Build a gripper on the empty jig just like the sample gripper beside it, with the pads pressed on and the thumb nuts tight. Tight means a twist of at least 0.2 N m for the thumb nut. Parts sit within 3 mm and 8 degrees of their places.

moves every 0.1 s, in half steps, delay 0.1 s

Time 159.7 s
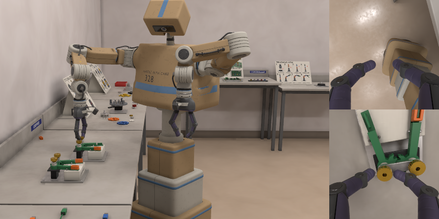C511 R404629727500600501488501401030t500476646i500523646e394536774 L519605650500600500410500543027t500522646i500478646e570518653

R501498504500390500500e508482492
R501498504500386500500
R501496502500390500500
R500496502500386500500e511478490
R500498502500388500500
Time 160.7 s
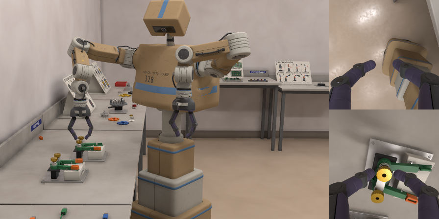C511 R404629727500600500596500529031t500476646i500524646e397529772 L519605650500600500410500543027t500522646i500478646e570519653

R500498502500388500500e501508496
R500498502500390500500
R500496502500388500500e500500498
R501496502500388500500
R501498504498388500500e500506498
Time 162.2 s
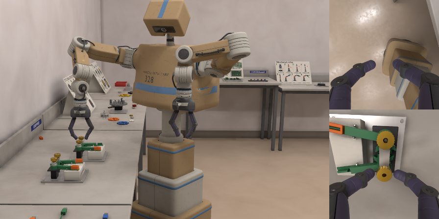C511 R404629727499600500400499490029t500477646i500523646e397527771 L519605650500600500410500543027t500522646i500478646e570519653

R500498502500486498500t500504500i500496500
Rt500501500i500496500
Rt500499500i500496500
Rt500501500i500499500
Rt500505499i500494498
R501496504500504500500t500510497i500489496
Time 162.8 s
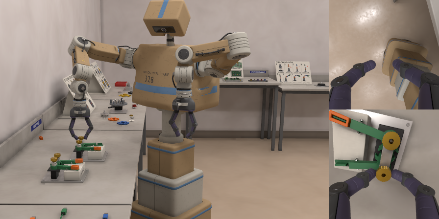C511 R404629727500600501401500484023t500480646i500519647e398527771 L519605650500600500410500543027t500522646i500478646e570519653

R501496504500522502500t500512496i500485494
R501498502500546502500
R501498502498574500500i500484494
R500498502498596500500
R500498502500608500500
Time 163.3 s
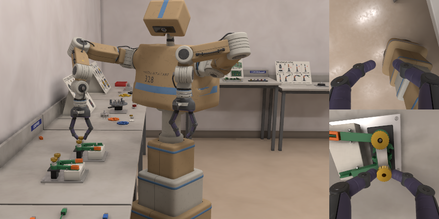C511 R404629727500600500403500524020t500481646i500518646e397529772 L519605650500600500410500543027t500522646i500478646e570519653

R501496502500610500500
R501498502500608500500
R500498502500608500500
R500498502500610500500
R501498502500612502500
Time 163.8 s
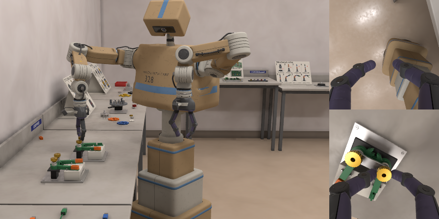C511 R404629727500600500475500597020t500481646i500518646e394536774 L519605650500600500410500543027t500522646i500478646e570519653

R501498502500610502500e498512500
R499498504500612500500e500500498
R499496504500608500500
R500498502500610500500e501498496
R499498504500608500500
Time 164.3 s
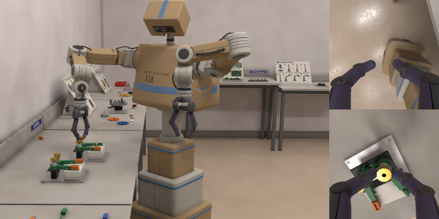C511 R404630727500600500567500575020t500481646i500518646e394537774 L519605650500600500410500543027t500522646i500478646e570519653

R499498504500610500500e503498497
R499498504500610500500
R501496504500610500500e503496497
R501498504500610500500
R501498504500610500500e503498495
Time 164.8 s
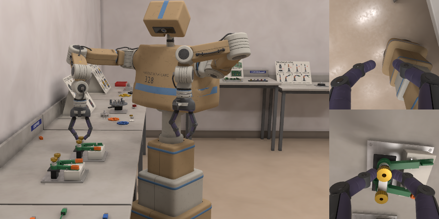C511 R404630727499600500599501486020t500481646i500518646e394537774 L519605650500600500410500543027t500522646i500478646e570519653

R501498504500612500500e503498495
R499498504500612500500
R501498504500610500500e503506497
R501498504500610500500e501498496
R501498504500612500500e503492495
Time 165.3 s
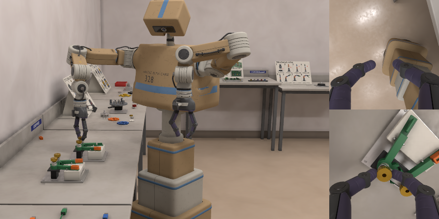C511 R404630727500600500552501414020t500481646i500518646e394537774 L519605650500600500410500543027t500522646i500478646e570519653

R501498504500610500500
R501498502500610500500e499502498
R501498504498606500500
R501498504500590500500
R499498504500566500500t500508498i500488496e500506498
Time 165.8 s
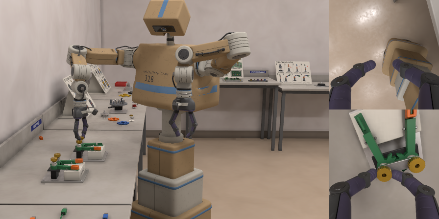C511 R404630727500600500459500409020t500482646i500518646e394537774 L519605650500600500410500543027t500522646i500478646e570518653

R501498502500536500500t500502499i500496499
Rt500499500i500501500
Rt500497500i500503500
R500496502500496500500t500496500i500503500
R500496502500478500500
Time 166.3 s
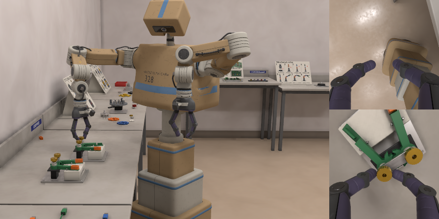C511 R404630727500600501440500420025t500479646i500521647e393538774 L519605650500600500410500543027t500522646i500478646e570519653

R501496502500454500500i500502500
R501498502500424500500
R501498504500402500500
R499498504498390500500
R500496502498390500500t500499500e508476494
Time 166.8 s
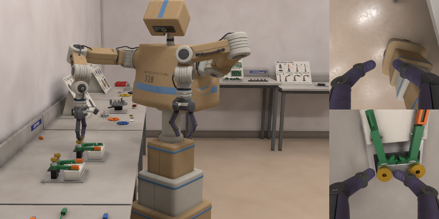C511 R404630727500600501496501400030t500477646i500523647e394536774 L519605650500600500410500543027t500522646i500478646e570519653

R500496502500388500500
R501496502500388500500
R501498502500388500500
R501498502500390500500
R501498504500388500500
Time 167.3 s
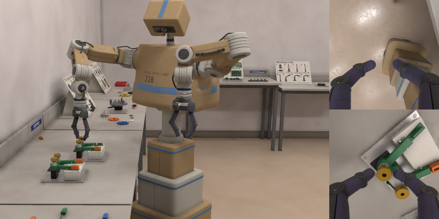C511 R404629726500600500581500442031t500476646i500523647e396531773 L519605650500600500410500543027t500522646i500478646e570519653

R501498504500388500500
R500496502500390500500e500502498
R500498502500390500500
R499498504500388500500e498508500
R501498502500388500500
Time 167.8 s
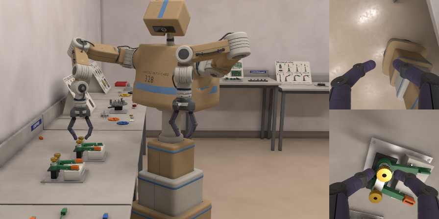C511 R404630727500600500593500537031t500476646i500523647e397529772 L519605650500600500410500543027t500522646i500478646e570519653

R501498502500390500500e500504498
R501496502500386500500
R501498504500388500500e500504498
R500498502500388500500e501506496
R500498502500388500500
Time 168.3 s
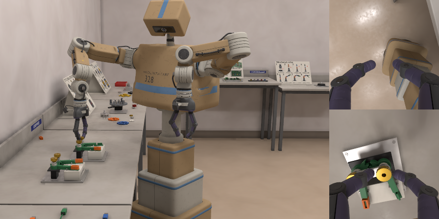C511 R404629727500600500519500598031t500476646i500523647e397529772 L519605650500600500410500543027t500522646i500478646e570519653

R499496504500386500500e500502498
R501498504500388500500
R501498504500388500500e500504498
R501498502500388500500
R501498502500390498500e498504501
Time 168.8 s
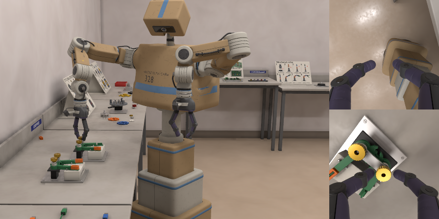C511 R404630727499600501422499562031t500476646i500523647e397528771 L519605650500600500410500543027t500522646i500478646e570519653

R500498502499388498500
R500498502498392500500
R501496502500412500500
R501496502500432500500t500505500i500495500
R499498504500462500500
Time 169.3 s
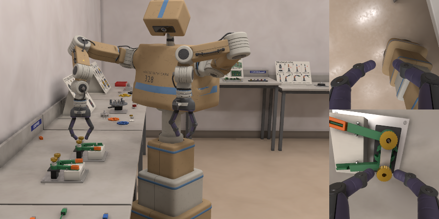C511 R404629727500600501401500487031t500476646i500523647e398527771 L519605650500600500410500543027t500522646i500478646e570519653

Rt500505500i500495500
Rt500501500i500499500
Rt500504499i500493498
Rt500508497i500487495
Rt500511496i500483494
R501498502500504500500i500485494
R501496502500522500500t500511496i500484494
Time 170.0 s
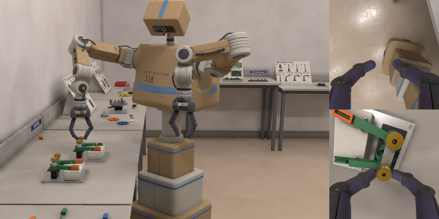C511 R404630727500600500403500477021t500481646i500518646e398526771 L519605650500600500410500543027t500522646i500478646e570519653

R501496502500546500500
R501498502500574500500
R500498502500596500500
R500496502500606500500
R501498502500612502500
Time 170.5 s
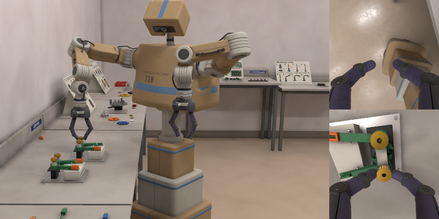C511 R404630727500600501403500525020t500481646i500518646e397529772 L519605650500600500410500543027t500522646i500478646e570519653

R501498502500614502500
R499496504500610500500
R499498504500612500500
R500498502500612502500
R501498502500612502500
